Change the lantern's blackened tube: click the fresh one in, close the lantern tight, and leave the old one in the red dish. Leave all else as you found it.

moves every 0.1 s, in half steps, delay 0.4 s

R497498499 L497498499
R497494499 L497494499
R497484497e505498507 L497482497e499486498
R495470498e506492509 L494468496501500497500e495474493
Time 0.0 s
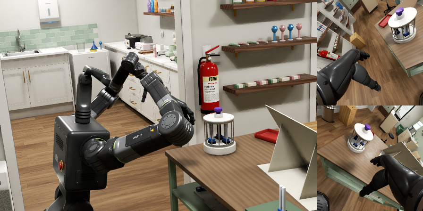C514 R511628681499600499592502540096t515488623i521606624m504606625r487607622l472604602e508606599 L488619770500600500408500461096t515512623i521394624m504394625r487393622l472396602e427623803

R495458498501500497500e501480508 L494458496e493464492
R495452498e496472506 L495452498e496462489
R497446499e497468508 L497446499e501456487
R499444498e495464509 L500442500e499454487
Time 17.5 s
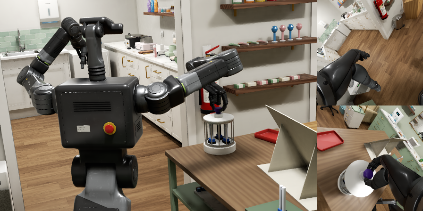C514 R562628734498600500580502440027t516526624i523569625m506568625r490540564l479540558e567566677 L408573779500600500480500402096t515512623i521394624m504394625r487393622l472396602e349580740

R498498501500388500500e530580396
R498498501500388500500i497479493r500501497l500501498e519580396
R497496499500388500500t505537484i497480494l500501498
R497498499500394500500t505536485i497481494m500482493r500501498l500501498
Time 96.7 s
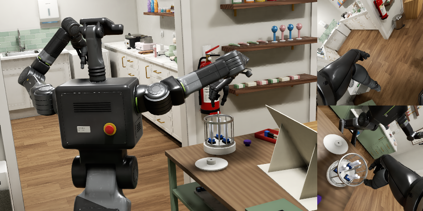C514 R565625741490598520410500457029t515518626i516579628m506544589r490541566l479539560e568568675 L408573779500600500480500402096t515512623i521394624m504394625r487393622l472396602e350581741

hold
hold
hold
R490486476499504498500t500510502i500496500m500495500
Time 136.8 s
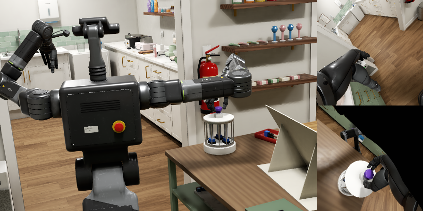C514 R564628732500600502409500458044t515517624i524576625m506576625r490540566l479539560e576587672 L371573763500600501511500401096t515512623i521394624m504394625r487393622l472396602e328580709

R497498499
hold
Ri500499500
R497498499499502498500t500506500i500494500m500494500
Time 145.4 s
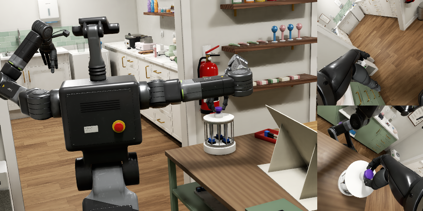C514 R564628732501600501401501484030t515524624i524569626m506570626r490541565l478539559e576585666 L371573763500600501511500401096t515512623i521394624m504394625r487393622l472396602e328580709

R500498500502612499500r500500497l500500498
R501498502500608500500
R501498502500592500500t504536484i496480493m499480492r500501497l500501498
R503498501501574497500t503535485m499481492l500501498e454394499
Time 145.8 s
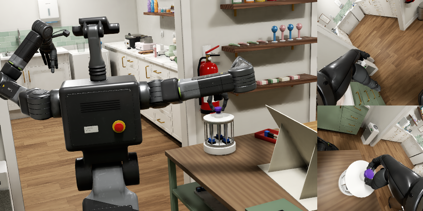C514 R563628731501600500415501553026t516527624i524568625m506569625r490541561l479540556e574576647 L371573763500600501511501401096t515512623i521394624m504394625r487393622l472396602e328580709

R504498500501568497500t503534486i496481494m500482493r500501498l500501498e444376526
R503498501501560497500t503533487l500501498e434372552
R502498499499546498500r500501499e434390562
R502500499500536500500t502532487i497481494e440412565
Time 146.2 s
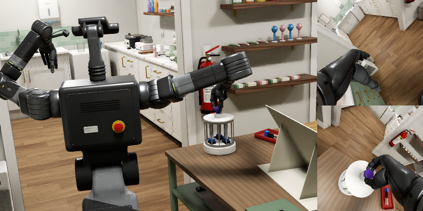C514 R562628731500600499482501598026t516527624i525568625m505569625r490541558l479541553e564555635 L371573763500600501511501401096t515512623i521394624m504394625r487393622l472396602e328580709

R503500501500532500500e449436557
R502500499500532500500t501531487i497482494m499483493r499501499e477472528
R502500499499532498500t501531488m499484494e510510494
R504500499499532498500t502531488e528528478
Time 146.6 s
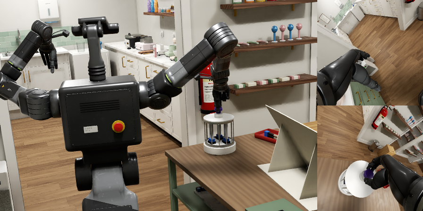C514 R561628732501600499518501598026t516527624i524568625m506569625r490542556l478542551e553536644 L371574763500600501511501401096t515512623i521394624m504394625r487393622l472396602e328580709

R504500499500546500500e529530491
R504500499500574500500e527522519
R504500499499596498500e521510554
R504500499499608498500e512502585
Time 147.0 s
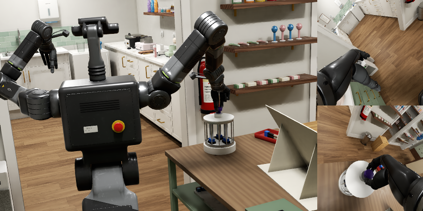C514 R561628732500600499540501592026t515527624i524567625m506568625r490543556l478542551e549530650 L371573763500600500511500401096t515512623i521394624m504394625r487393622l472396602e328580709

R504500499498612501500e521520593
R504500499498614501500e523530596
R505500496498614501500e508522598
R502500495498616501500e494514595
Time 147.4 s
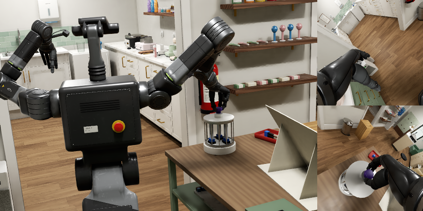C514 R561628733499600499579501561026t516526624i524567625m505568625r490543556l478542551e554534653 L371573763500600501511501401096t515512623i521394624m504394625r487393622l472396602e328580709

R500500496498614501500i498485495e490512584
R500500496498614501500e482508574
R500498496498600501500e482504557
R500498496498560501500
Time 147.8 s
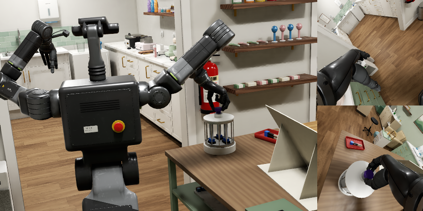C514 R562628734499600500599501484026t515525624i523566625m505567625r490543556l478542551e557538673 L371573764500600500511500401096t515512623i521394624m504394625r487393622l472396602e328580709

hold
hold
hold
R499498496500496500500t502521493i499490497m500490496
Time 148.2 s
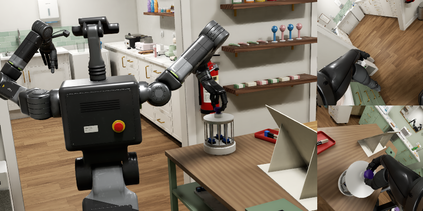C514 R563628734499600500557501418026t515526624i524566625m505568625r490543556l478542551e554540688 L371574764500600500511500401096t515512623i521394624m504394625r487393622l472396602e328580709

R498498494500492500500t500505499i500498499m500498499
R499498496501486502500t500499500i500501500m500501500
R499498496501476502500t499499500i500502500m500502500
R499500496500444500500t499499500i500502500m500502500
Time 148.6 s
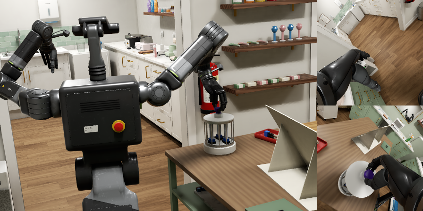C514 R563628734499600500550501413026t514526624i524566625m505568625r490543556l478542551e554540689 L371573764500600500511500401096t515512623i521394624m504394625r487393622l472396602e328580709

R499500496500410500500t499499500i500502500m500503500
R497498497500390500500t499495499i500507500m500506500r500499502l500499501
R496496495500388500500t500494499i500507500m501506500r501497503l501497503e511490418
R497496497500386500500t500495500r500498506l500499504e508492406
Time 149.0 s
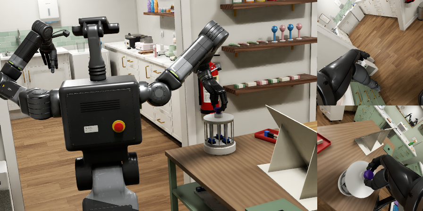C514 R563628734499600501559501419031t515523624i524568625m505569625r490543556l478542551e554539688 L371573764500600500511500401096t515512623i521394624m504394625r487393622l472396602e328580709

R497496499500388500500t500499500r500499504l500499503e505496399
R497498499500388500500l500501504e501500394
R497498499502390499500r500500502l501499504e492500398
R497498499502400499500r500500502l501499504
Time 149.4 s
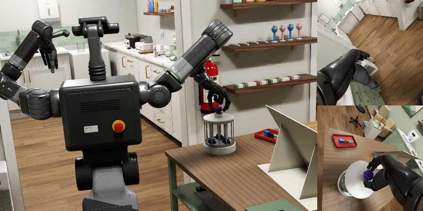C514 R562628734499600499598501479042t514518624i524574625m505575625r490541557l478540552e556537674 L371574764500600500511500401096t515512623i521394624m504394625r487393622l472396602e328580709

R497498499500410500500r500500502
R499498498500422500500r500500502
R500496500502440499500r500500502
R501496502502452499500r500500502e491492495
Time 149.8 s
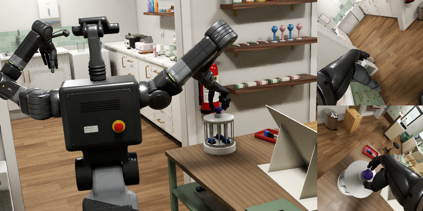C514 R562628733499600499576501565045t515516624i524576625m506576625r490540562l479539558e556537649 L371573763500600500511500401096t515512623i521394624m504394625r487393622l472396602e328580709

R501496504502458499500e518530476
R503498501500458500500e542568453
R499498498500454500500
R499498498500444500500
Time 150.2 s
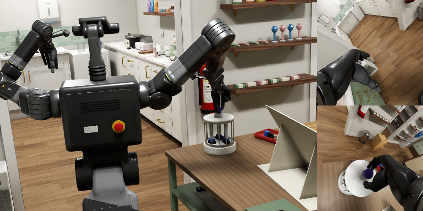C514 R562628732500600498537501593045t515516624i524576625m506576625r490540565l479539559e552534646 L371573763500600501511501401096t515512623i521394624m504394625r487393622l472396602e328580709

R498500501499434498500
R496500501499424498500
R497498503499412498500
R497498503500400500500
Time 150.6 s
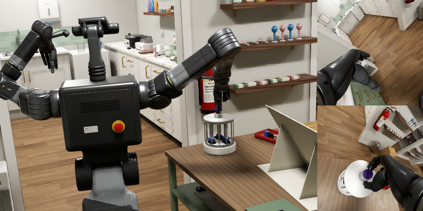C514 R562628732501600499507501600045t515516624i524576625m506576625r490540566l479539560e559546638 L371573763500600500511500401096t515512623i521394624m504394625r487393622l472396602e328580709

R499498503500394500500
R498498501499388498500
R498498501499386498500
R498500501497388499500
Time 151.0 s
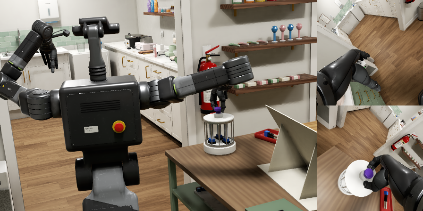C514 R563628731501600500453501588045t515516624i524576625m506576625r490540566l479539560e569569636 L372573763500600501511501401096t515512623i521394624m504394625r487393622l472396602e328580709

R500500500497388499500
R499500498499394496500
R499500498499430496500
R499500498497472497500
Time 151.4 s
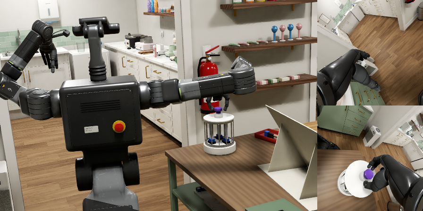C514 R563628732501600502404500527045t515516624i524576625m506576625r490540566l479539560e575581654 L372573763500600501511501401096t515512623i521394624m504394625r487393622l472396602e328580709

hold
R499498498499500498500
R499498498t500502500i500498500m500498500
R497498499500502500500t500507500i500493500m500492500
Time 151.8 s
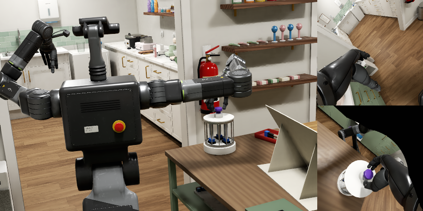C514 R564628733500600502409500458045t515516624i524576625m506576625r490540566l479539560e576587672 L371574764500600500511500401096t515512623i521394624m504394625r487393622l472396602e328580709

R497498499500506500500t500511500i500489500m500488500
R497498499500522500500t500510500i500490500m500489500
R499498498500542500500t500505501i499500500m500499500
R501500497500558500500t502511497i498495498m500494497r500500499l500500499
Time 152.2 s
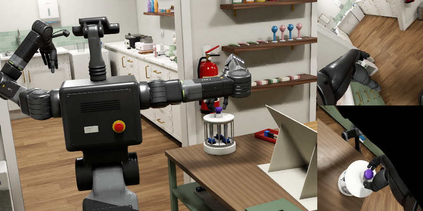C514 R564628732500600501410501456044t515517624i524575625m506576625r490540566l479539560e576588673 L372573763500600501511501401096t515512623i521394624m504394625r487393622l472396602e328580709

R501500497500570500500t504527491i498487496m499486494r500500497l500500497
R499500498499588498500t506538483i497480493m499479490l501500497
R499498498501606497500t505536484r500500497
R499498498502612499500t505537483i497478492m499477490r500500497l501501497
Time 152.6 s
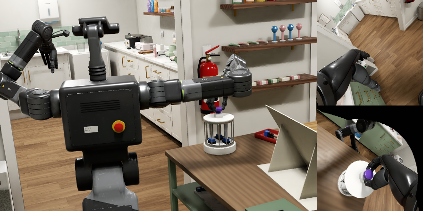C514 R564628732500600501404500471030t514524625i524568626m506569626r490540566l479539560e576586669 L371573763500600500511500401096t515512623i521394624m504394625r487393622l472396602e328580709

R500498500502612499500
R500498500500610500500m500478491r500500497l500500498
R500498500502608499500t504537484i497478493r500501497l500500498
R502498499502594499500
